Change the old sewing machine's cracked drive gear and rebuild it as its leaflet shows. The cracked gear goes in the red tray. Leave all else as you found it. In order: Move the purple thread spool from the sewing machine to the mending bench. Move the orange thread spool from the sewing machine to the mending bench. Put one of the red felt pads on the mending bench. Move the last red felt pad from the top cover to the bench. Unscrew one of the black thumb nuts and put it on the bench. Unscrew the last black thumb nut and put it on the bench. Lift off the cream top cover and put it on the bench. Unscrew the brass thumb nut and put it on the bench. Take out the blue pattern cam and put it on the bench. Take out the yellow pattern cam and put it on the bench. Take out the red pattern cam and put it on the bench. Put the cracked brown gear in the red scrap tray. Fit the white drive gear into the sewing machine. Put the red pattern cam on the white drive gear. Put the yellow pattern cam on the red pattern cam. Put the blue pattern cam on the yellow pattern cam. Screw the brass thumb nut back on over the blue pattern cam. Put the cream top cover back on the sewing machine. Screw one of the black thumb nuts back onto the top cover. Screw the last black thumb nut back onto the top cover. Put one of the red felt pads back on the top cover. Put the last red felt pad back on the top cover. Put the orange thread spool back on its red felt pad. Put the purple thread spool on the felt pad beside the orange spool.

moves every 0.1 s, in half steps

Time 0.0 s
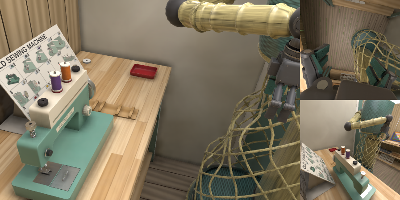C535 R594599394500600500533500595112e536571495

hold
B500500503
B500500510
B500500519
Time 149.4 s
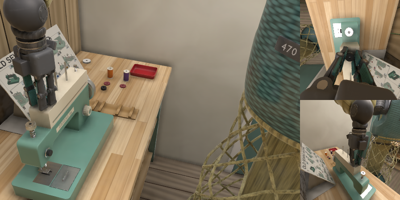C535 R439607393500600500414500551023e466488494

hold
R500500500500500500515
R500500500500500500511
hold
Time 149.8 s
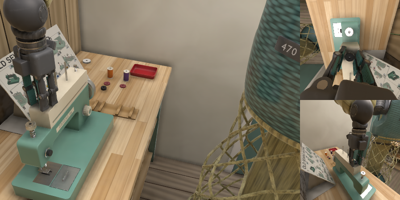C535 R439607394500600500414500551040e466488494

hold
R503500499500510500500
R503500499500546500500
R503498499500582500500
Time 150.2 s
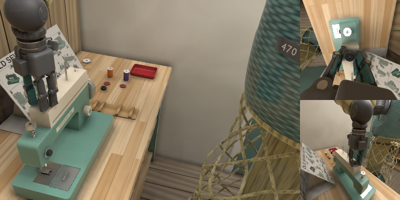C535 R439607394500600500423500564035e466488494

R501498498500596500500e500504500
R501500498500598500500
R501500498500598500500
R501498498501598498500
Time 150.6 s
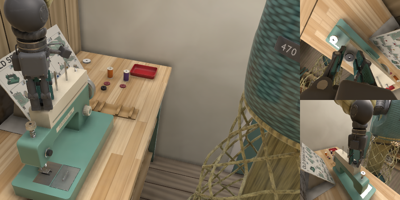C535 R439607393500600500487500599035e466488494

R500498500501598498500e499504502
R500500500502598501500
R501500498500598500500
R501500498500598500500
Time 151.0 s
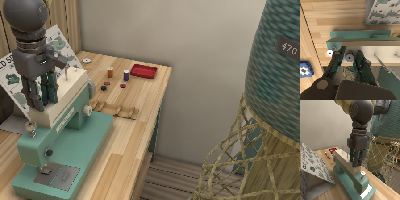C535 R439607393500600500559500581035e465489494

R501500498500598500500e501506503
R503500499500598500500
R502500501500596500500
R500498500502598501500
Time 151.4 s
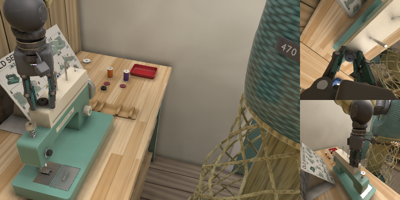C535 R439607394500600500598500519035e466489494

R501498498502598501500e499504502
R501498498500596500500
R500500500500598500500
R500500500500598500500
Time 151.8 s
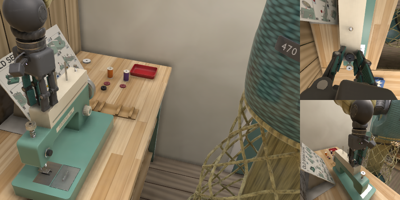C535 R439607394500600500585500447035e466490494

R501498498500598500500
R501498498500598500500
R503500499502598501500e501506503
R503500499502598501500
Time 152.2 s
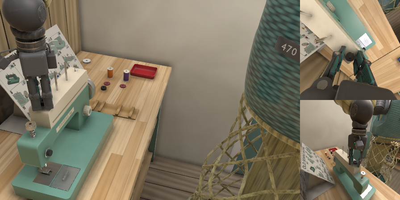C535 R439607393500600500525500403035e466490494

R501498498500598500500
R501498498500598500500
R503500499500598500500
R503500499500598500500e499506504
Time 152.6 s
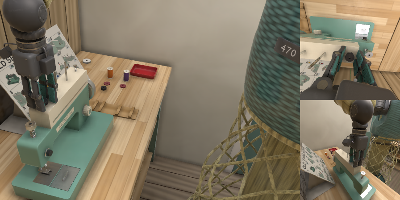C535 R439607393500600500451500413035e466490495

R500500500502596501500
R500500500502598501500
R501500498500596500500
R503498499500568500500
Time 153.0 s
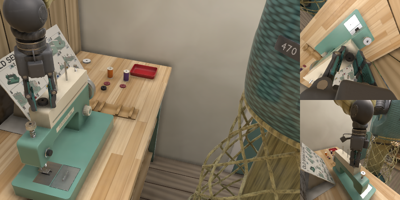C535 R439607393500600500405500469035e466490495

R503498499500528500500
hold
hold
R500498500
